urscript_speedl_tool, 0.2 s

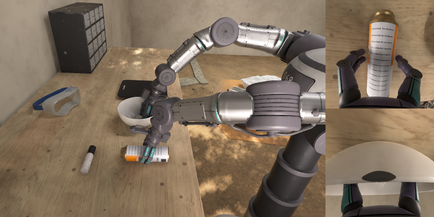R -52 430 628, -43 89 -15, 34 1 -94, 27, tips 0 -20 96, 8 18 97, -8 19 97. L -32 431 444, -35 93 13, -1 -14 99, 51, tips 0 33 96, 8 -29 97, -8 -29 97. Camera 461, 3 53 85, 100 -5 0

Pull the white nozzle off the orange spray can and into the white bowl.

speedl(in_tool([-0.020, -0.002, -0.102, 0.00, 0.00, 0.00]), a=5) # right
rq_move(164) # right
set_thumb([0.000, -0.002, 0.000]) # right
set_index([0.000, 0.004, 0.000]) # right
set_middle([0.000, 0.006, 0.000]) # right
speedl(in_tool([0.016, 0.000, -0.107, 0.00, 0.00, 0.00]), a=5) # left
rq_move(83) # left
set_thumb([0.000, 0.014, 0.000]) # left
set_index([0.000, -0.012, 0.001]) # left
set_middle([0.000, -0.014, 0.000]) # left
